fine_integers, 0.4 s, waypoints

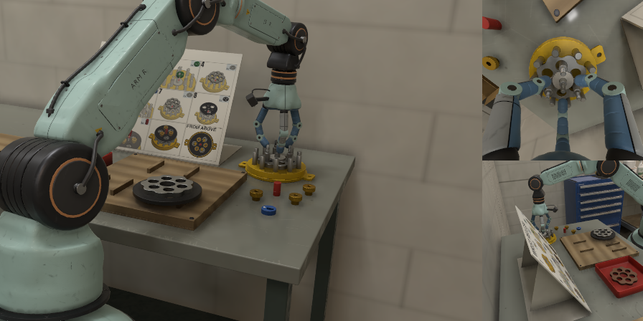R 481 -363 74, 0 0 -100, 100 8 0, 44, tips 0 -29 146, 27 15 146, -26 15 146. Base. Camera -703 -243 409, 95 -3 -31, -1 -100 6
48070,-36344,7373,21231,23114,28,4371,0,-2915,14612,2695,1453,14595,-2571,1506,14617,0,0,0

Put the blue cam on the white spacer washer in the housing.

44856,-35983,10859,21233,23113,17,3953,0,-2723,14612,2364,1367,14596,-2314,1353,14616,-18,-10,0
